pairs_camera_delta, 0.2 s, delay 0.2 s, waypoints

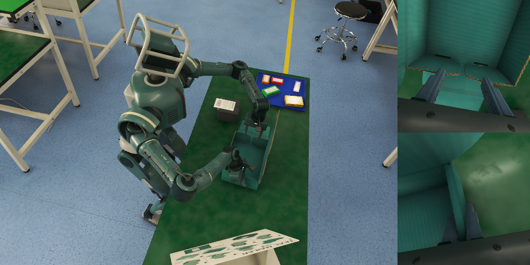R 219 237 1367, 40 71 59, -33 71 -63, 8. L 280 8 1496, -6 65 76, -94 -29 18, 61. Base. Camera 1215, 3 -65 -76

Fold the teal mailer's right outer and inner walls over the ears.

R: position x=-1 y=+5 z=+8 rotation rx=+0.5 ry=-0.5 rz=+0.6 grip=-3 | L: position x=+0 y=+2 z=+8 rotation rx=+0.9 ry=-0.9 rz=+0.8 grip=+3 | base forward=+0 left=+0 turn_left=+0.0
